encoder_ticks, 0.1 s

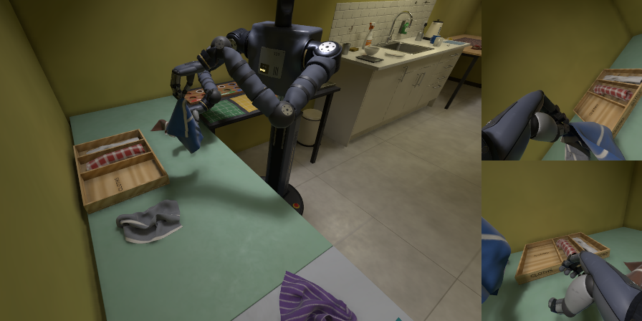R joints -8 59 -40 134 -30 -69 140, 429 -255 146, 64 35 -68, 60 -78 16, 55, tips 15 12 125, 21 82 125, 4 82 125, -12 82 121, -27 84 109. L joints 65 1 -53 104 27 -88 31, 538 -127 389, 32 -11 -94, -73 61 -32, 0, tips 14 -37 126, 20 -50 125, 4 -47 125, -13 -47 121, -28 -48 109. Torso joints 785. Base. Camera 1059 566 732, -63 -48 -61, -62 78 2
1957,2721,1588,3576,1707,1263,3642,55,15,12,125,21,82,125,4,82,125,-12,82,121,-27,84,109,2784,2061,1444,3226,2351,1050,2401,0,14,-37,126,20,-50,125,4,-47,125,-13,-47,121,-28,-48,109,785,0,0,2048

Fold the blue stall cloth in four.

1954,2699,1576,3567,1676,1249,3662,52,15,16,125,21,80,125,4,81,125,-12,81,121,-27,83,109,2784,2057,1440,3226,2339,1040,2414,0,18,-65,114,19,-34,119,5,-41,122,-13,-47,121,-28,-48,109,785,0,0,2048
